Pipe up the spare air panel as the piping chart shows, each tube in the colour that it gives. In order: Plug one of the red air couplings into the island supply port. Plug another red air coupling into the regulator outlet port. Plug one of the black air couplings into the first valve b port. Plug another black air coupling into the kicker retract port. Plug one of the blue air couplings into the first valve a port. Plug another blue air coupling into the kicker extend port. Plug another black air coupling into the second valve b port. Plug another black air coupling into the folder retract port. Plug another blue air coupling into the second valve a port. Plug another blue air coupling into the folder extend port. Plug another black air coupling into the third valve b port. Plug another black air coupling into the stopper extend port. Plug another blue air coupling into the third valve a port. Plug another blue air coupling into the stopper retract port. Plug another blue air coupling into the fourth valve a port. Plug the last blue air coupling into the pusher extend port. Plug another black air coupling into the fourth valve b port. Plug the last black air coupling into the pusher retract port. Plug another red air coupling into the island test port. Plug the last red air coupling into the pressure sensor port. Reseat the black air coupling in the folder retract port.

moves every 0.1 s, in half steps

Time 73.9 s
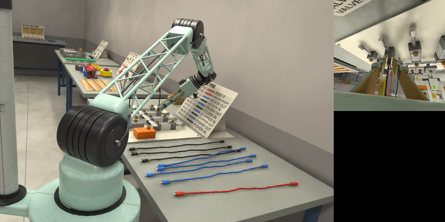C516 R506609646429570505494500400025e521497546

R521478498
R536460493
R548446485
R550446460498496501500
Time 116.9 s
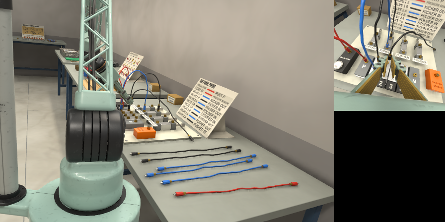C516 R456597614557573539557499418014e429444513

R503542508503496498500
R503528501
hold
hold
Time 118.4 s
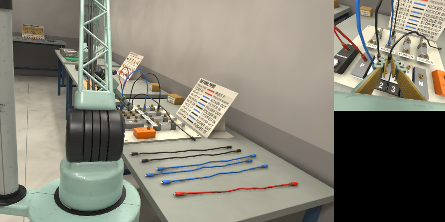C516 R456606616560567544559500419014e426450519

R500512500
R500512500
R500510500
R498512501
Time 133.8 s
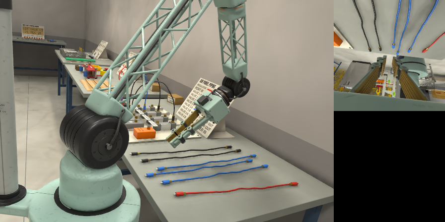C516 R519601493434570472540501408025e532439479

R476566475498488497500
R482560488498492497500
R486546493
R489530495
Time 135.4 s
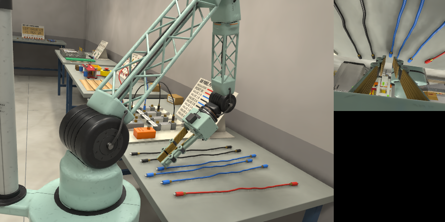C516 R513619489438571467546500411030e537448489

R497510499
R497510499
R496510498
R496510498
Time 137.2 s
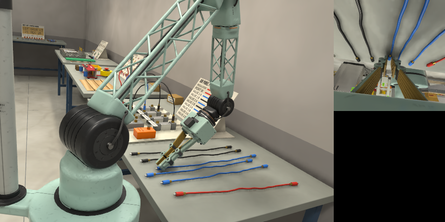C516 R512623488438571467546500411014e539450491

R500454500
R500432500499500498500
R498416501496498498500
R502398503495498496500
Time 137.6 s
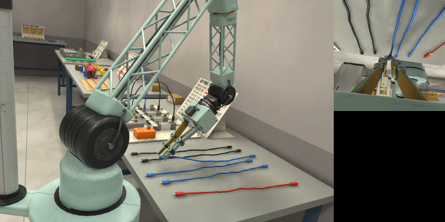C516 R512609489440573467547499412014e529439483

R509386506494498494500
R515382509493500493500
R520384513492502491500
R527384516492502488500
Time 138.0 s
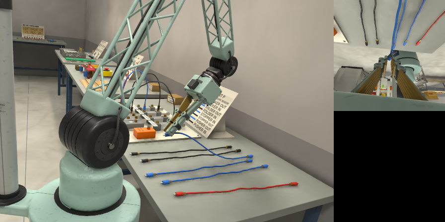C516 R515583491447577466546492411014e511424467

R530384516493502486500
R534384519493502483500
R535386520494502480500
R536386519496502476500
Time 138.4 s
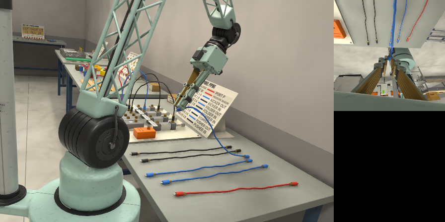C516 R521561494457583465542485411014e495415454

R535386520498500475500
R533388521497502473500
R534390526499506472500
R525390534503516472500
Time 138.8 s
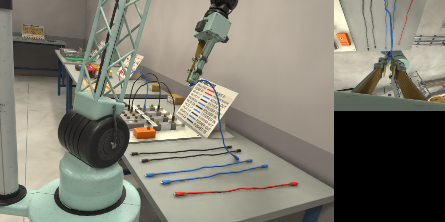C516 R530532500476591466535476409014e482411442

R514394546510526472500
R495408565515538476500
R477428582518546481500
R457454595520548487500
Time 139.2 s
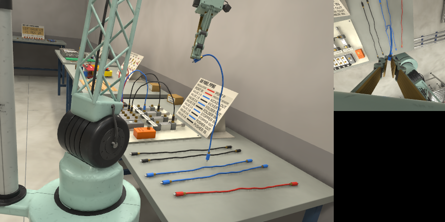C516 R529512513487597480504480402014e474408434

R443478599521548491500
R436498602522544493500
R432510600521538496500
R431522595523530495500
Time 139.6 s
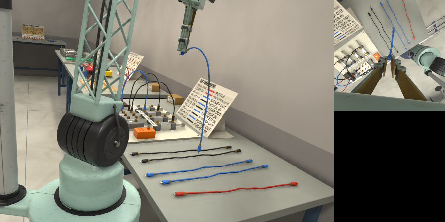C516 R515510535491599495471492405014e471408435

R433536594524520494500
R432550590523512492500
R437564582521506491500
R445578572517500489500
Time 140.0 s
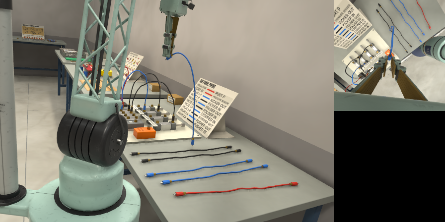C516 R503519552498600506461505408014e468409438

R449590565514494488500
R447596558511492483500
R445598555508488480500
R441596556506484477500
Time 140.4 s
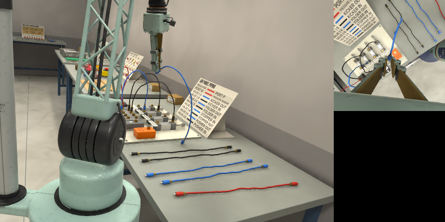C516 R490541567512599512468515406014e465411450

R438592555502480474500
R432590557499476472500
R429586556497474471500
R427586557495472467500
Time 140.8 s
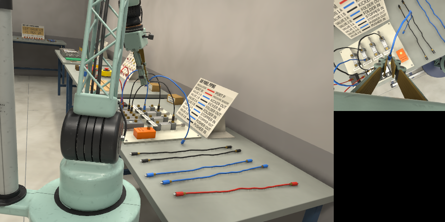C516 R476560579531594513488518402014e456416469

R425586557494468466500
R422586560495464463500
R424584562495462463500
R427582567497462466500
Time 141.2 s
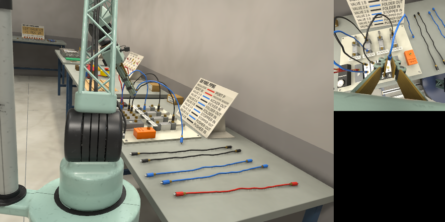C516 R460579592552584517516510402014e439429493

R432576568498464468500
R442566569500468474500
R453558567500472478500
R469554551500480486500
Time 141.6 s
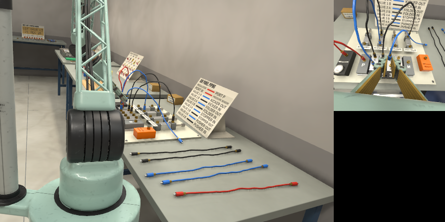C516 R448593607563572527539501408014e423444510

R481554534502486492500
R490548518
R494538506
R498522501
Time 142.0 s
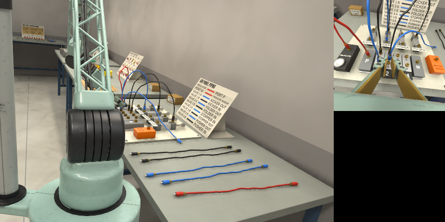C516 R445603612565570531544500410014e418451518

hold
hold
hold
hold
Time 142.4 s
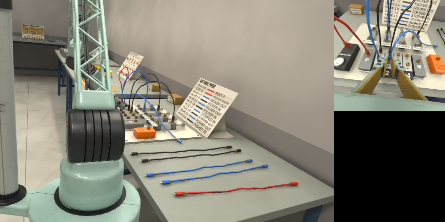C516 R445604612564570532544500410014e418451518

hold
hold
hold
hold
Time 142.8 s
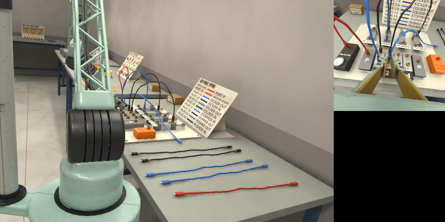C516 R445604612564570532544500410014e418451518

hold
hold
hold
hold
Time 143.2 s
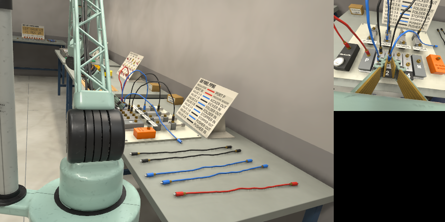C516 R445604612564570532544500410014e418451518

R500504500499500498500
R502508499501500497500
R502512499502500496500
R500512500
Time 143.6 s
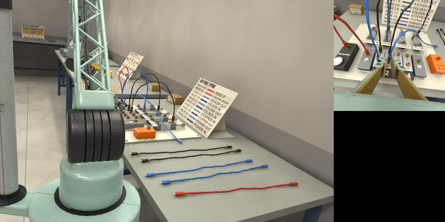C516 R445606612565569532544500410014e417453519

R500512500
R502512499
R500510500
R500512500
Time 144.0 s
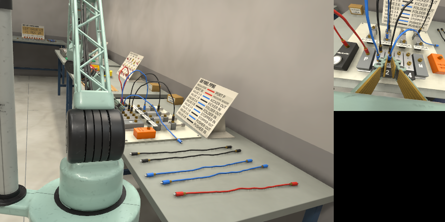C516 R445608612566568532544500410014e416454520

R502514499
R502516499
R502518499
R502518499
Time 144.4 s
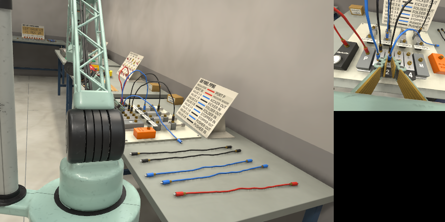C516 R445609611566567533544500410014e415455521

R503516501
hold
hold
hold
R502504499
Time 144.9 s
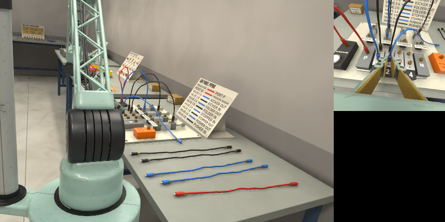C516 R445610612566568533544500410014e415456522

R502498499
hold
R502498499
hold
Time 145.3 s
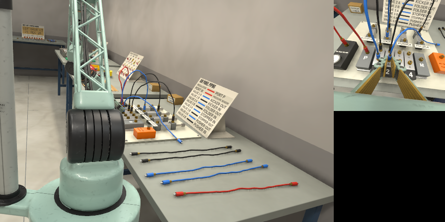C516 R445610612565569532544500410014e416455521

hold
hold
hold
R502498499499500498511
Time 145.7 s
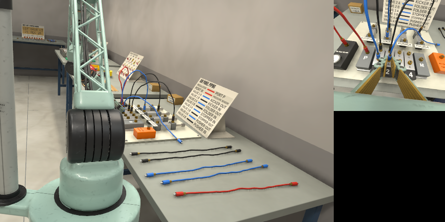C516 R445610612565569532544500410014e416455521

hold
hold
hold
R492492498
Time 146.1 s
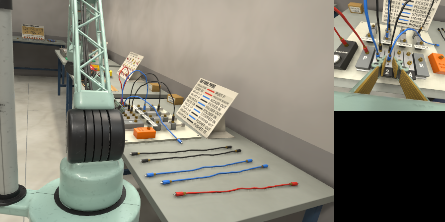C516 R445609611565568532544499410025e416455521

R480476492
R468456480
R460440469501502502500
R468430452500510500505
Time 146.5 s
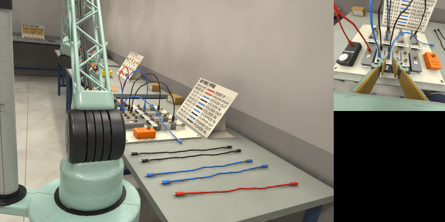C516 R439601607565569533544500410025e414449514

R492424429498522501500
R515428414497532502500
R537434407497540502500
R556448411494544502500
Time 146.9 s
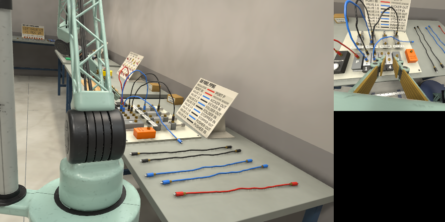C516 R443583587569570517522502402030e418439501

R578458418491548501500
R595474433492550503500
R611490451494552502500
R621504466497552502500
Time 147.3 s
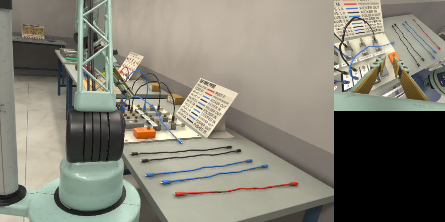C516 R461578575569573494492499400030e430434500

R626518480499550503500
R628524488499546503500
R627528493501544502500
R627530493504542502500
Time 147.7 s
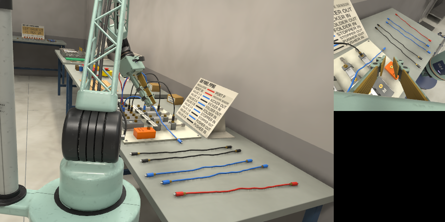C516 R488583571559575471457499410030e449439510

R624530493506538501500
R623536491507536500500
R619546491507532500500
R605558489506528501500
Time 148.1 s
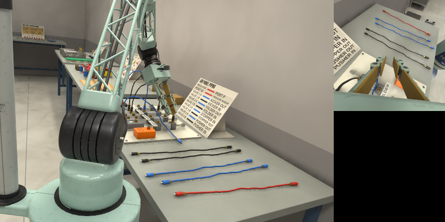C516 R518593569545579457431500428030e469445518

R584570486506524501500
R557578484506518501500
R531576485504512502500
R516566487503506501500
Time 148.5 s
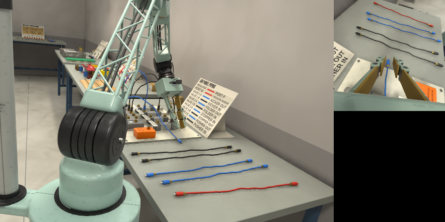C516 R529609566536580452421499439030e482454526

R508552490
R503532493
R501514497
hold
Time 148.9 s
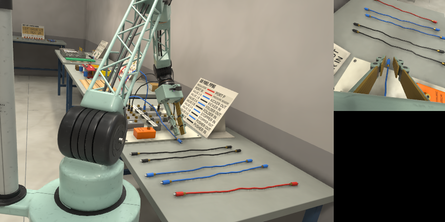C516 R530615565537580453421500439030e484457530

R500498500
hold
R502508499501500502500
R505522497502498503500
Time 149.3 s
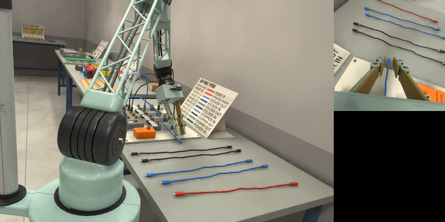C516 R530616564536581454421500438030e484457529

R507530496505498504500
R504528495
R502520496
R501516497500500500500
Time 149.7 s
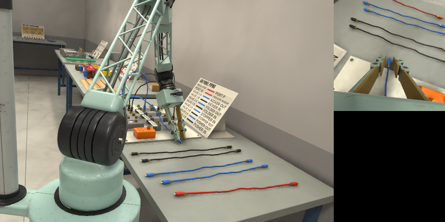C516 R531622563535582455422500438030e486459530

R501508497
R500504500
hold
R500500500500500500470
hold
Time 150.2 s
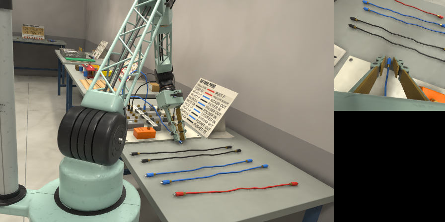C516 R531623563535582455422500438030e486460531

hold
hold
hold
hold
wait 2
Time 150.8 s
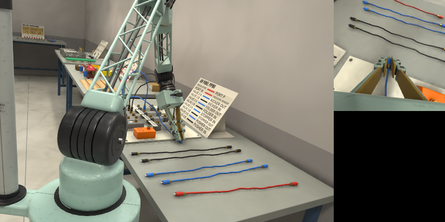C516 R531623563535582455422500438014e486459531

R495480503
R492456505501500502500
R488432508503496515500
R488418510504490528500
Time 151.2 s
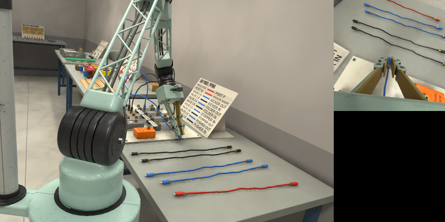C516 R530614564533584457423498436014e485454526

R488414510509486542500
R490420511511482550500
R488432515513480553500
R482440519517480556500
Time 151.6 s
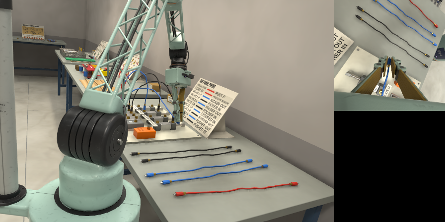C516 R526597567509594467437480425014e491441509

R477452527520478556500
R473464532525476556500
R469478540527476556500
R466488544530478557500
